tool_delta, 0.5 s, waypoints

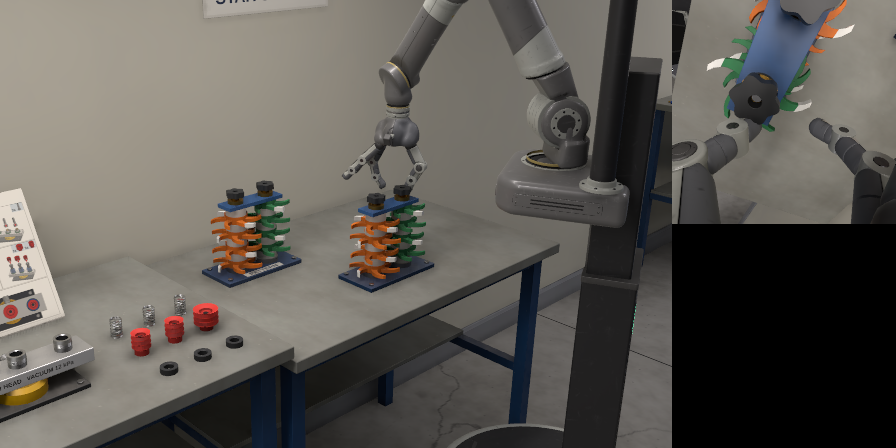R 159 677 2113, 0 100 1, -93 0 37, 49, tips 0 -35 175, 30 125 157, 0 37 178, -30 124 157. Base. Camera 903, 0 35 94, 100 -1 0

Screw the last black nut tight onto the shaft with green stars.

R530481499501501489508t500494501i500500500m500500500r500500500 B500500501
